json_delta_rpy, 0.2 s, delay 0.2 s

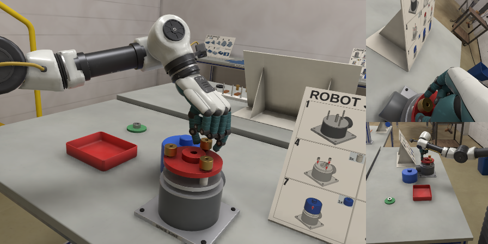R 567 -621 151, 1 2 -100, 4 -100 -2, 18, tips 15 24 124, 15 70 125, 6 43 74, -10 40 66, -21 39 60. Base. Camera 79 -900 387, 77 54 -33, 60 -80 8

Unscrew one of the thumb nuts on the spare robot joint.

{"arm": {"grip": 0.14, "thumb": {"thumb_x": 0.2, "thumb_y": 3.2, "thumb_z": 0.0}, "index": {"index_x": 0.1, "index_y": -3.6, "index_z": 0.1}}}
